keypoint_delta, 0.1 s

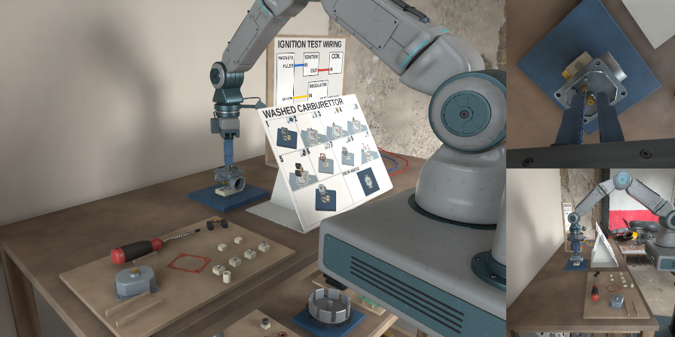R -67 298 1043, 0 100 0, 18 0 -98, 13. Base. Camera 407, 0 30 96, 100 0 0

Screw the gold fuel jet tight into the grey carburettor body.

R500499500485500493514500507 B500500500
